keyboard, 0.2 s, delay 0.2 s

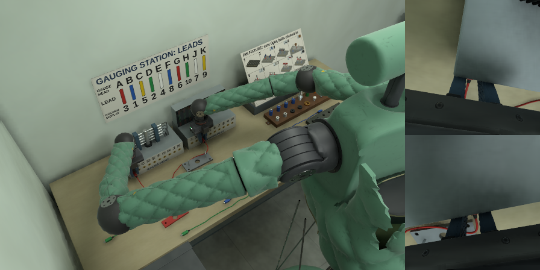R -69 1284 1218, 0 100 0, 84 0 54, 18. L -391 1282 1013, 0 100 0, 84 0 54, 18. Base. Camera 1332, -4 72 70, 100 5 0

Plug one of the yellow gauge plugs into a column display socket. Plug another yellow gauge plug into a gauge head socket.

R> d2 r8 s4 L> d2 r8 s2 x1
